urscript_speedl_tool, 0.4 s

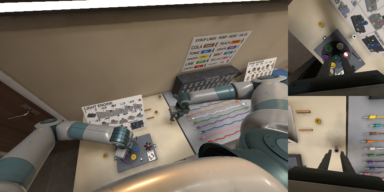R 244 715 358, 0 100 0, 99 0 10, 38. L -100 685 132, 0 100 0, 28 0 96, 37. Base. Camera 810, 0 76 65, 100 0 0

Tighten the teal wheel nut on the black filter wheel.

speedl(in_tool([0.000, 0.000, 0.000, 0.00, 0.00, 0.00]), a=5) # right
rq_move(180) # right
speedl(in_tool([0.000, -0.001, 0.000, -0.01, 0.00, -0.05]), a=5) # left
rq_move(215) # left
set_base([0.000, 0.000, 0.000])
